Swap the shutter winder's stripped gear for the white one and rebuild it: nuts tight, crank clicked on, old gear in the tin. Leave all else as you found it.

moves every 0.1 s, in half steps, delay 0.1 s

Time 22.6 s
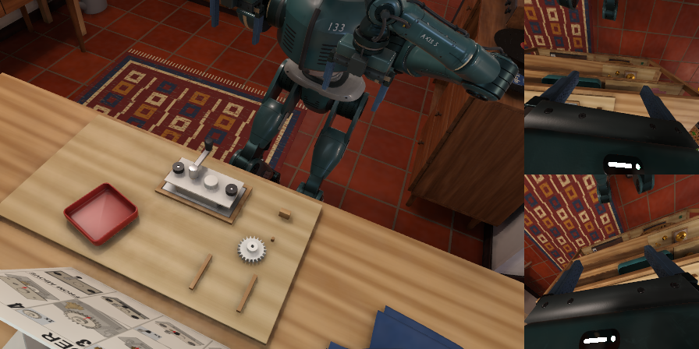C551 R498636475500600500586500449110e447616519 L564639424499600500586501449110e632615421

hold
R500496500 L500496500
R500484500e500484500 L500484500e500484500
R500468500e500466500 L500466500e500466500
R500454500e500454500 L500454500e500454500
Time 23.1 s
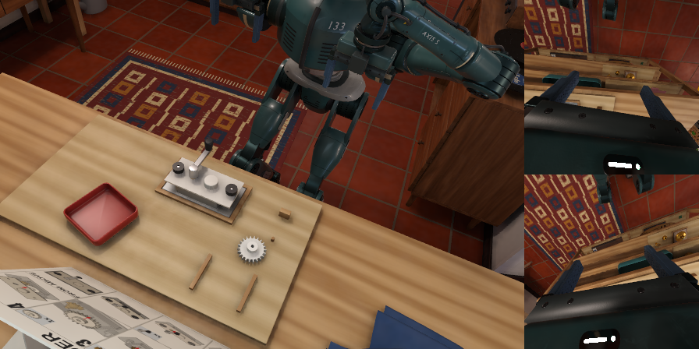C551 R498633475500600500586500449110e447613519 L564636424499600500586501449110e632612421

R500444500e502450498 L500446500e498450502
R500446500e502452498 L500448500e498452502
R500456500e500458500 L500456500e500458500
R500460500e500460500 L500460500e500460500
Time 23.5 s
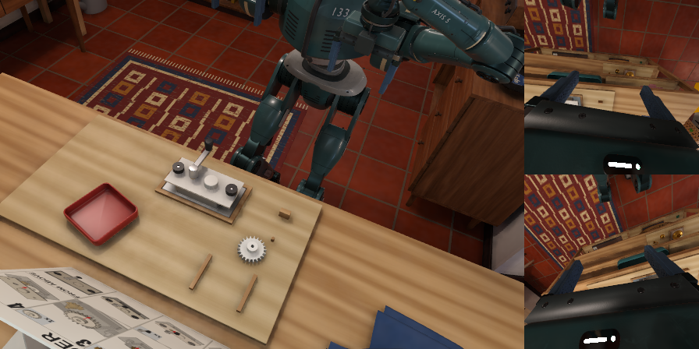C551 R498622475500600500586500449110e448602518 L564625424499600500586501449110e632601421

R500460500e500460500 L500460500e500460500
R500460500e500460500 L500460500e500460500
R500462500e500460500 L500462500e500460500
R500472500e498464502 L500470500e502464498
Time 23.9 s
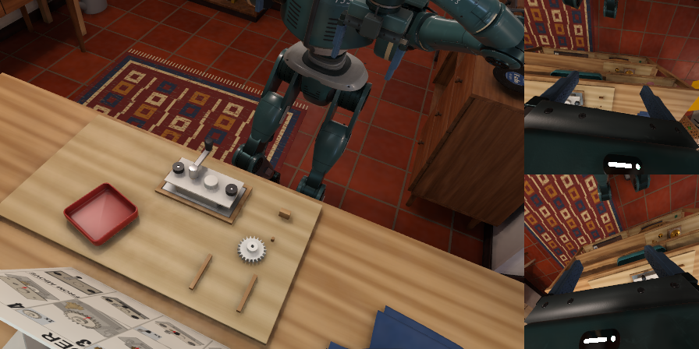C551 R498613475500600500586500449110e448594518 L564616424499600500586501449110e632593421

R500486500e496478501 L500484500e502478498
R500496500
hold
hold
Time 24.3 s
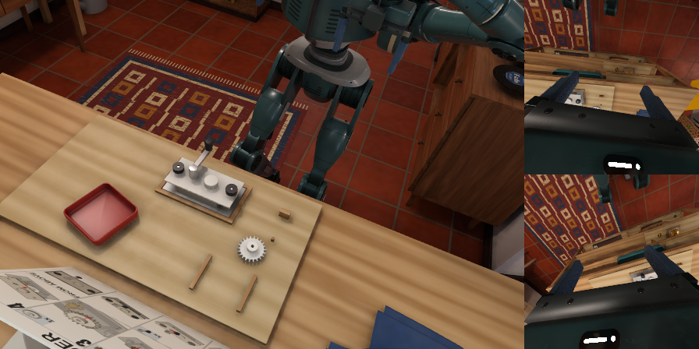C551 R498611475500600500586500449110e447591519 L564615424499600500586501449110e632590421

hold
hold
L500500500 B505500502
B516500505
B529500509
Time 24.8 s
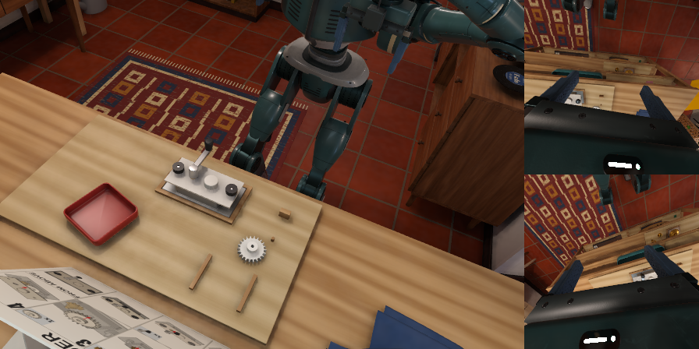C551 R497611474500600500586500449110e446591516 L564614423499600500586501449110e632590419

B542500512
B552501515
B559501518
B563501519
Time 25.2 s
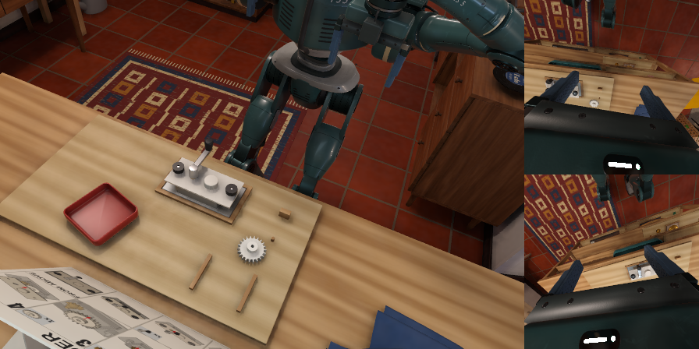C551 R490611455500600500588500453110e436591492 L558614407499600500588501452110e626590404

B564501519
B562501519
B558501518
B550501515
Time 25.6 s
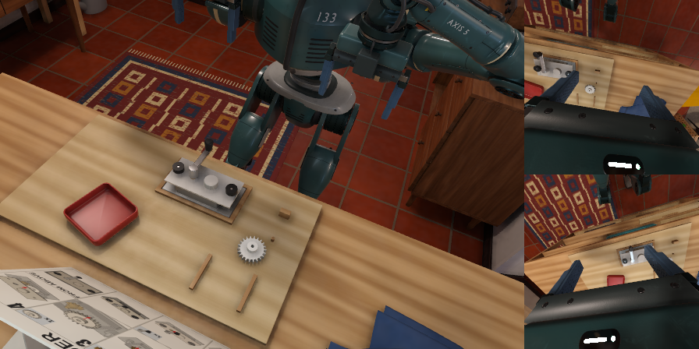C551 R481611427500600500591500458110e425591462 L552614383499600500590501457110e620590385

B539501512
B527500509
B514500504
hold
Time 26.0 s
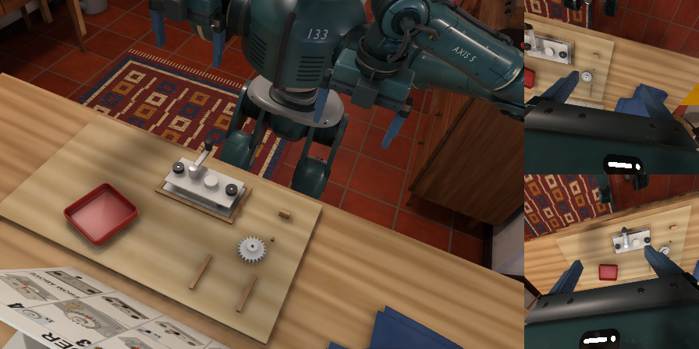C551 R477611410500600500592500461110e421591447 L549615369499600501592501460110e617590375

hold
hold
hold
hold
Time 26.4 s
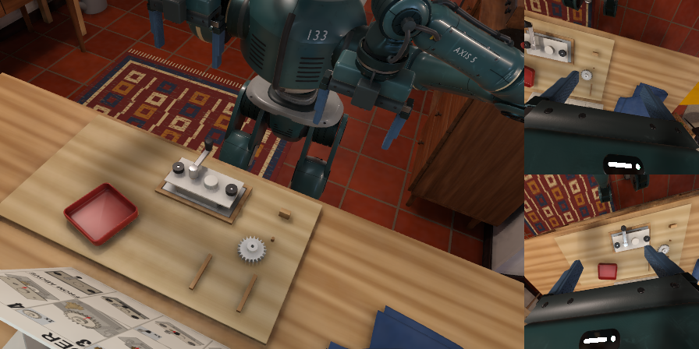C551 R477611411500600500592500461110e421591448 L549614369499600500592501460110e617590375

hold
hold
R493502505500508500500e494492517 L493504503
R485504511500518500494e490482535 L485508503500500500494e493490503
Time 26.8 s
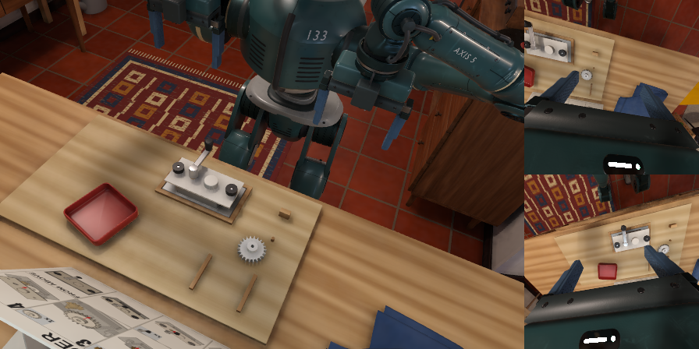C551 R476611411500600500591500459110e420591449 L549615369499600500592501460110e617590375

R476506517500528500500e487476552 L476512505e490480506
R471506520500534500492e487476563 L472514508500500500490e487476505
R468508524500538500500e488476567 L470518508e482486500
R468508524500540500496e487486559 L468518507500500500496e478494495
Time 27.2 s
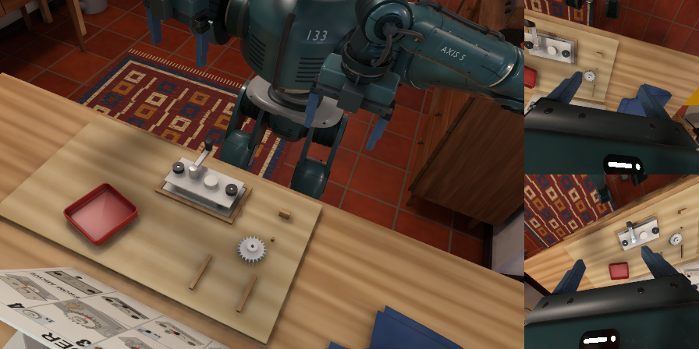C551 R471613414500600500581500441100e418587457 L544617370500600500592500460099e615587376

R468508524500540500500e486500548 L468518507
R469508522500538500497 L467520509500500500496
R469508522500538500500 L467518509
R469508520500538500496 L468516507500500502495
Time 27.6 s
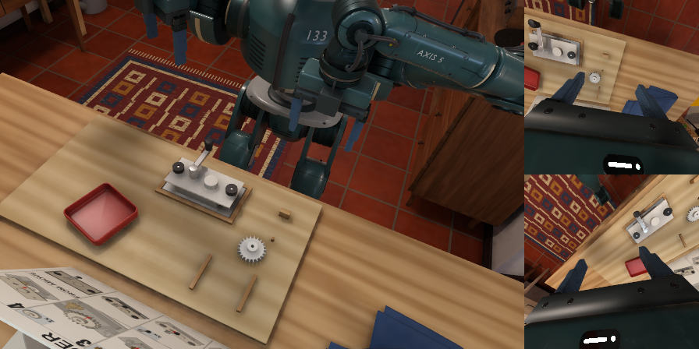C551 R464615420500600500558500419093e414587470 L536622372500600500592500460091e608586374

R469510522500538500500 L468516507
R469510522500540500496 L468518507500500500496
R469510522500538500500 L469518510
R471512520500538500497e490514537 L467518509500500500496
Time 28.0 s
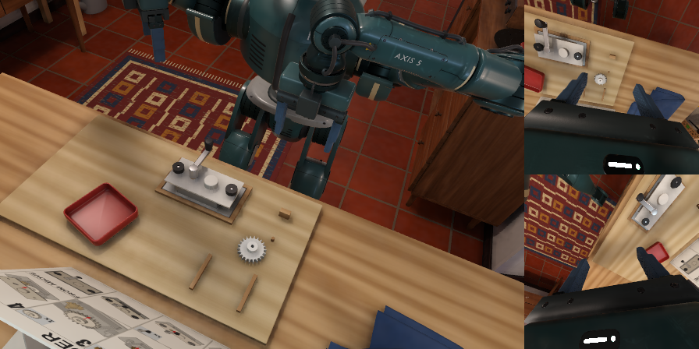C551 R457617424500600500532500405085e411591477 L529625374500600500592500460082e603586372

R471512518500538500500e493512533 L468518507
R474512517500538500497e494512529 L466518507500500500496
R476512515502538500500 L468518507
R479514514502540500497 L470516508500500502496
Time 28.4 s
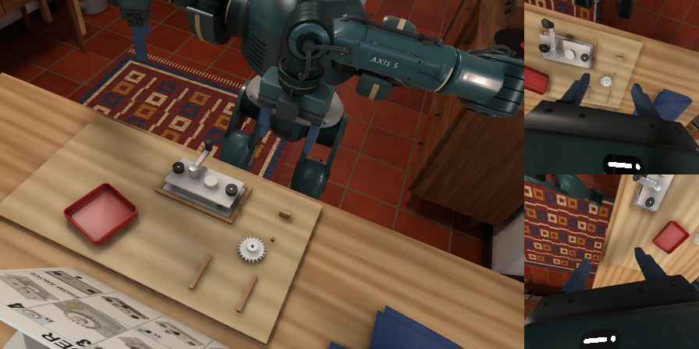C551 R451620428500600500504500400079e410593484 L522629375500600500592500460074e596585371

R481516512500540500500 L469518510
R483516511500538500500 L469518512
R486516509500538500500 L469518510
R486518509500538502495 L469518510500500500495
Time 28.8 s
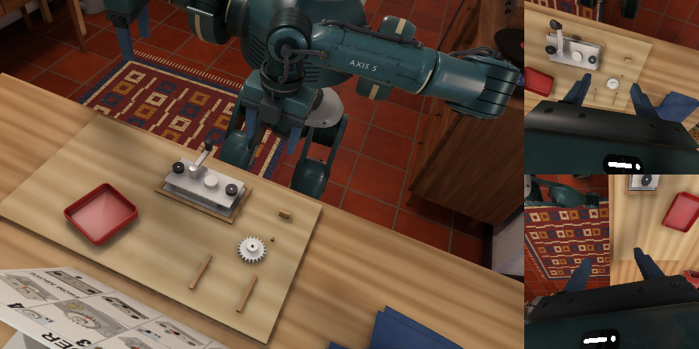C551 R448623430501600500475500403076e408597488 L515633377499600500592501460070e590586370

R488520508500538502500 L469520510e469498502
R488520508500538500500 L469520512
R488520508500540500500 L471518512
R488520508500540500496e500508518 L469518512500500500496
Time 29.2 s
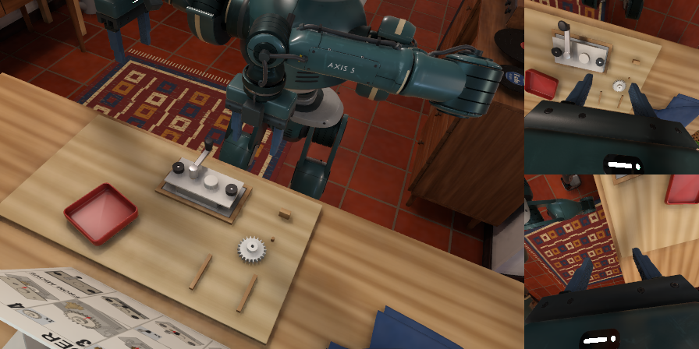C551 R445627432500600500449500414071e408600491 L509637380500600500592501460065e583586370

R490518506500538500500 L469520510
R490518506500538500500 L471520510
R490518506500538500500 L471520510
R491518504500538500495 L471520510500500500496
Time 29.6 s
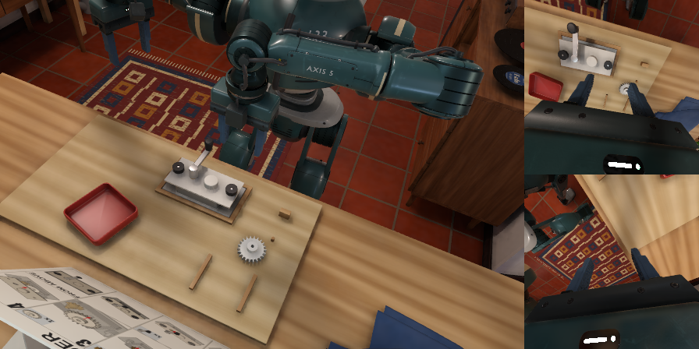C551 R443631433500600500426500432067e407602494 L502641382500600500592500460061e577587370

R490520506500538500500 L471520510
R490520506500540500500 L469520510
R490520506500540500500 L469520510
R489520506500538500496 L469518510500500502495
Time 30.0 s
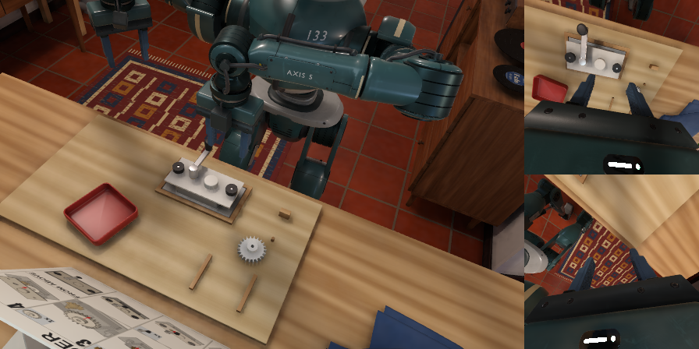C551 R441635434500600500410500456062e407605497 L496646384500600500592500460057e570589370

R488518508500538500500 L469518510e472502506
R490518508500538500500 L471520510
R490520508500538500500 L471520512
R490520506500538500495 L471520510500500500496
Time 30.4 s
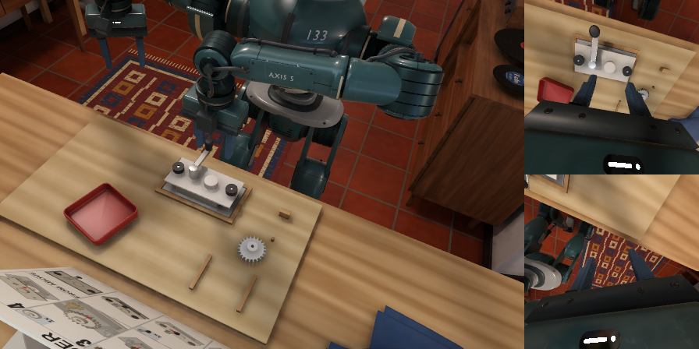C551 R438640436500600500401500484058e407609500 L490650386499600500592501460052e564591372

R490520506500538500500 L471520510
R490520506500538500500 L469522512
R490520506500538500500 L468522514
R489518506500538500497 L471520512500500500497
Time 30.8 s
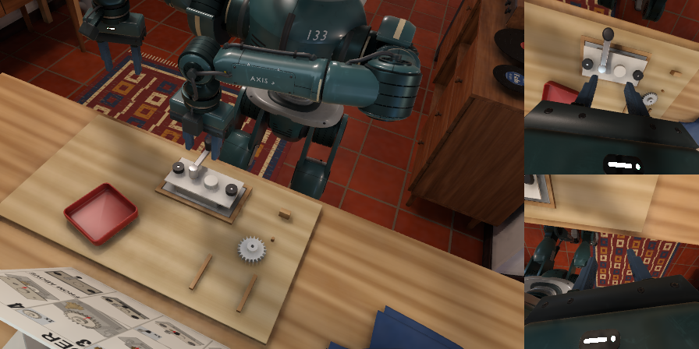C551 R437643437500600500400500509053e407611502 L484654388500600500592500460048e558592373

R491514504500530500500 L478516509
R493510503500522500500 L484512507
R498506502500512500500 L491506502
hold
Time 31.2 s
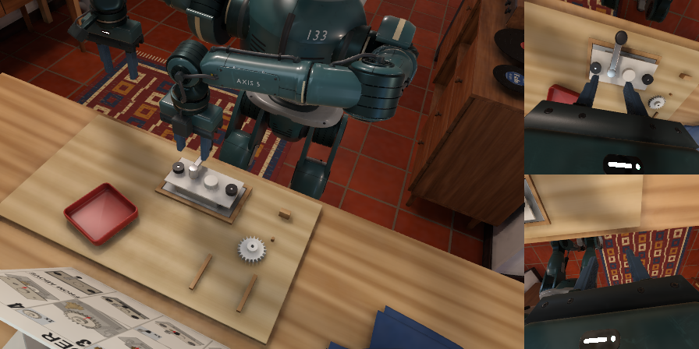C551 R435646438500600500404500529050e407614504 L479657390500600500592500460045e553595374

hold
hold
L500510500
L500520498500500500495
L500534498e498510498
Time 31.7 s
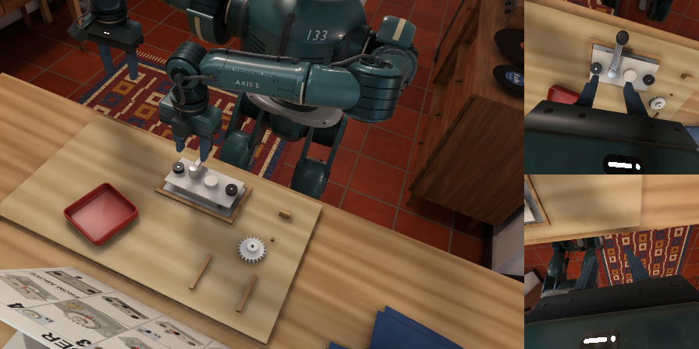C551 R435646438500600500404500529050e407614504 L479659390500600500592500460045e553596374

L500542498500500500493e497512497
L500546500
L500546498
L502538498
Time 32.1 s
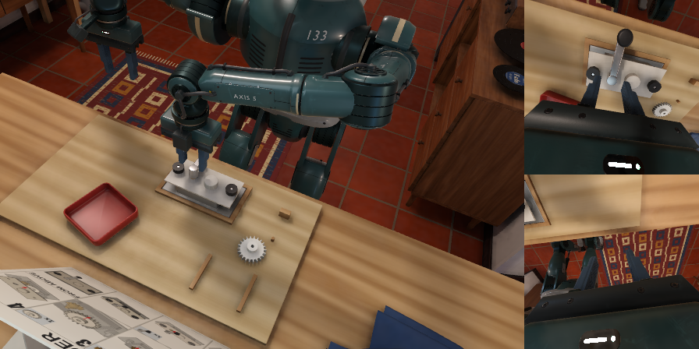C551 R435646438500600500404500529050e407614504 L479668389500600500592500460038e552600373

L502526500
L500512500
L500504500
hold
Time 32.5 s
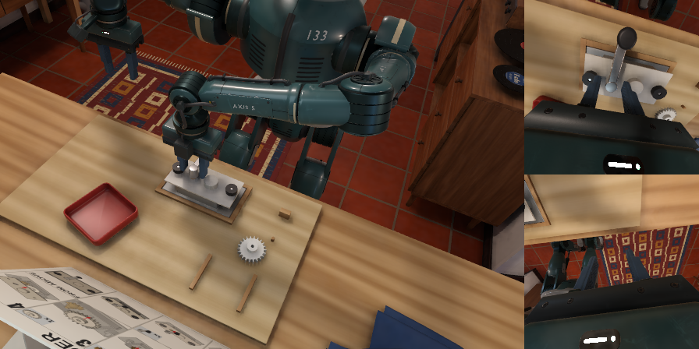C551 R435646438500600500404500529050e407614504 L480672389500600500592500460038e551601372

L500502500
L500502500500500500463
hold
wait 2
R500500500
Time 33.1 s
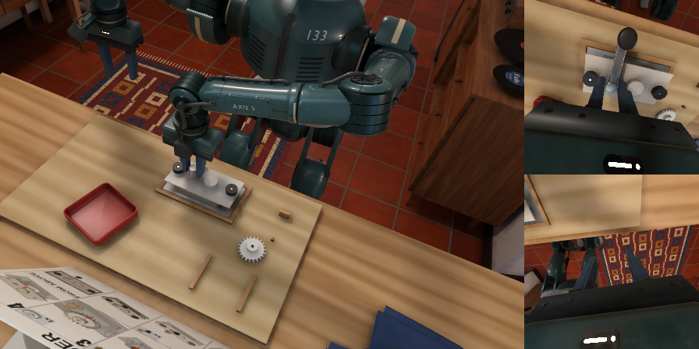C551 R435646438500600500404500529050e407614504 L480672389499600500592500460020e551601372

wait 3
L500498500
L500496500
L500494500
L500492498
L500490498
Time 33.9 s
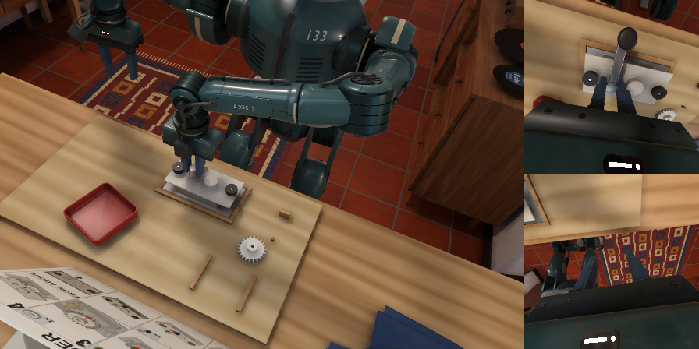C551 R435646438500600500404500529050e407614504 L480672389500600500592500460019e552601372

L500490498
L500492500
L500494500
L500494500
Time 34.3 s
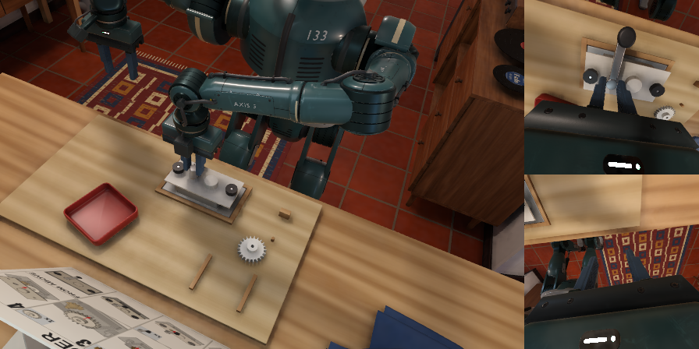C551 R435646438500600500404500529050e407614504 L480670389499600500592501460020e552600372

L500494500
hold
hold
hold
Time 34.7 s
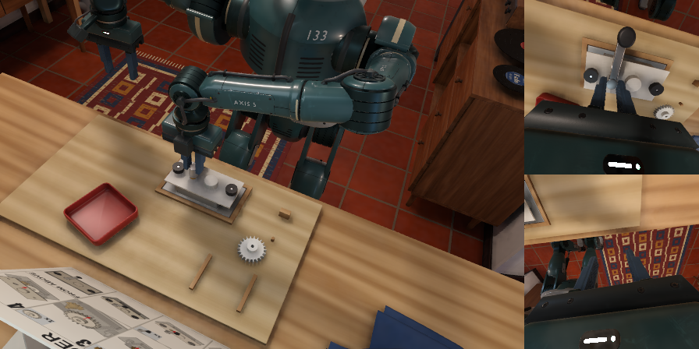C551 R435646438500600500404500529050e407614504 L480669389500600500592500460019e552600373

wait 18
L500496500
L500494502
L500494502
hold
L500498500
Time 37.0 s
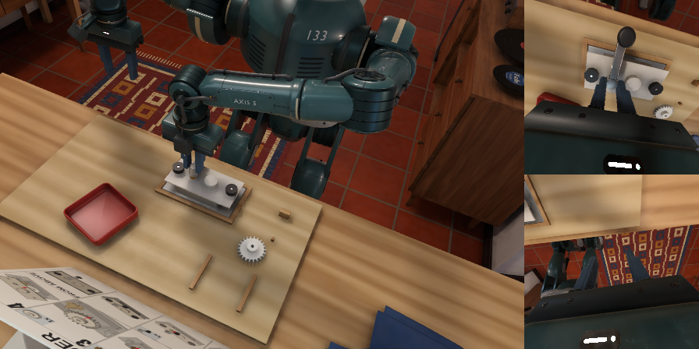C551 R435646438500600500404500529050e407614504 L480668389500600500592500460019e552600373

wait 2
L500502500
L500504500502500500515
L500504500500500500507
L500502500500500500500
L500500500
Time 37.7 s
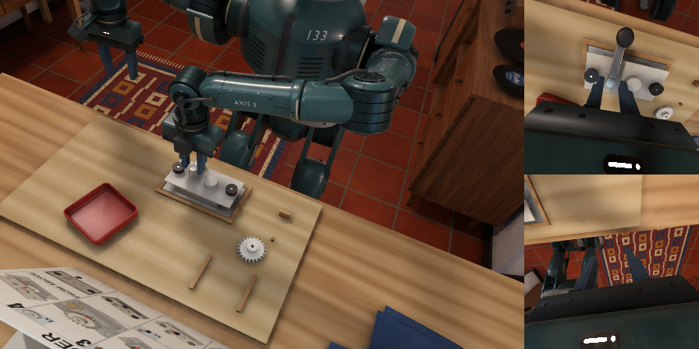C551 R435646438500600500404500529050e407614504 L480669389500600500592500460026e552600373

hold
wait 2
L500504500
L500508500
L500512500
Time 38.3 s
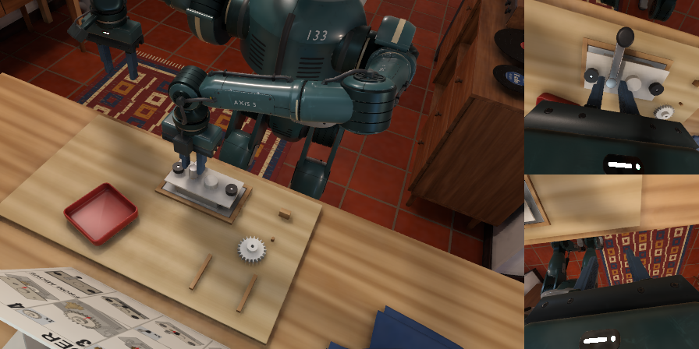C551 R435646438500600500404500529050e407614504 L480669389499600500592501460026e552601372

L500514500
L502514502
L502510502
L500504500
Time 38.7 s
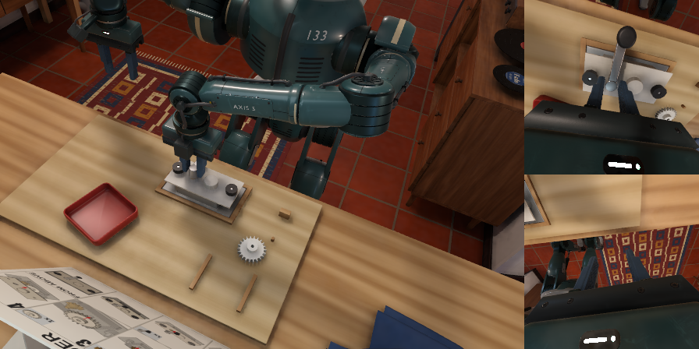C551 R435646438500600500404500529050e407614504 L480672389500600500592500460026e552602372

hold
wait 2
L500500500500500500475
hold
hold
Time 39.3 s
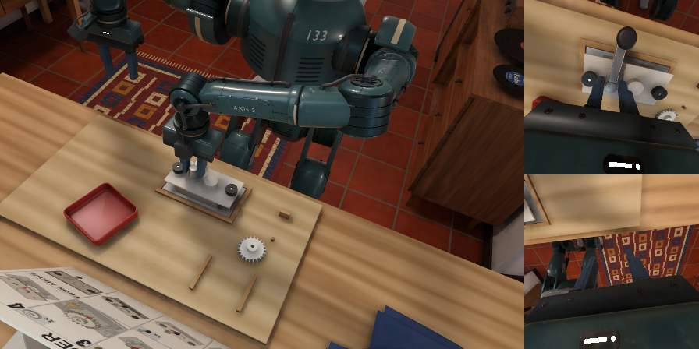C551 R435646438500600500404500529050e407614504 L480672389499600500592501460021e552602372

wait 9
L500498500
L500496500
L500492500
L500490500
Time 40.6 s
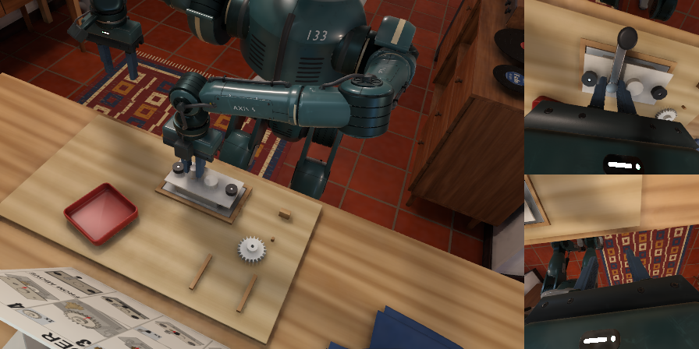C551 R435646438500600500404500529050e407614504 L480672389500600500592500460019e552602372

L500492500
L500494500
hold
L500496500
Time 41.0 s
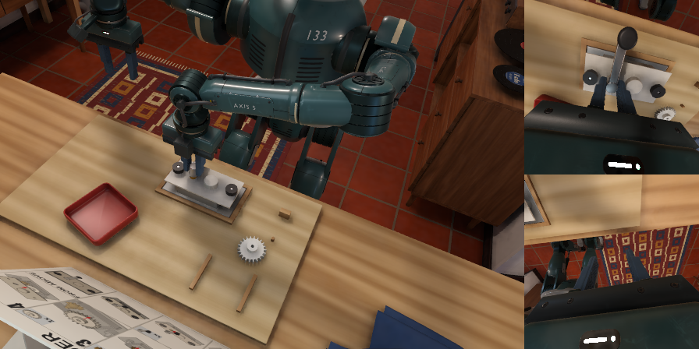C551 R435646438500600500404500529050e407614504 L480671389499600500592501460019e552601372

L500498500e502492502
hold
hold
hold
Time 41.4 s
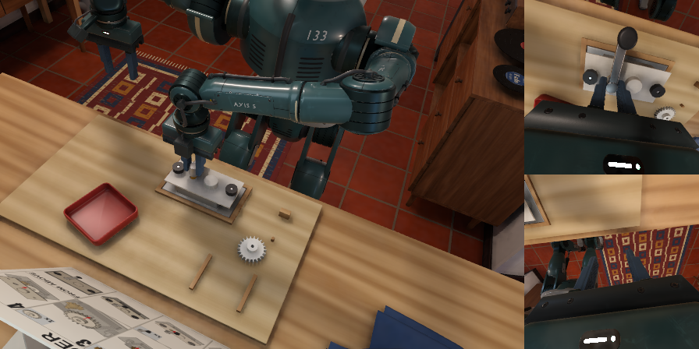C551 R435646438500600500404500529050e407614504 L480671389499600500592501460019e552600373

hold
L500494500
L500490500
L498486500
L498482500
L500480500
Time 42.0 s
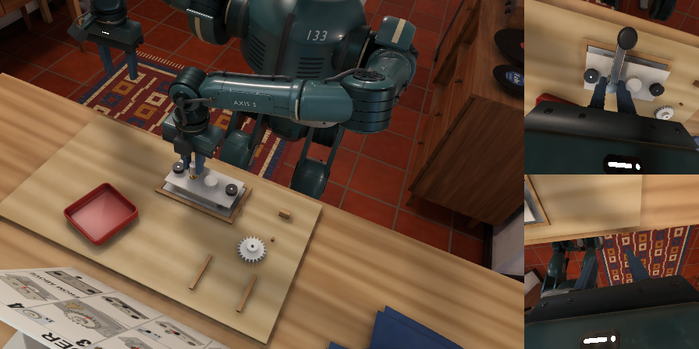C551 R435646438500600500404500529050e407614504 L480668389499600500592501460019e552599373

L500482500
L500484500
L500488500
hold
